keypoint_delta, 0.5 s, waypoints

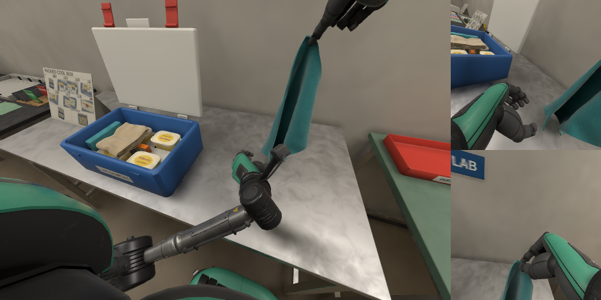R 197 62 411, -19 83 53, 57 -35 74, 0, tips 15 39 125, 17 52 126, 7 45 63, -10 43 56, -22 42 51. L 91 366 315, 55 57 61, 74 0 -67, 44, tips 15 -17 124, 21 -76 125, 4 -76 125, -12 -77 122, -28 -79 109. Base. Head 20 40. Camera 1333, -2 71 71, 100 3 0

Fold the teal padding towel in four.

R500500500t503527489i505476489m500500500r500500500l500500500 L500500500503500497497500503t500500500l500500500 B500500500
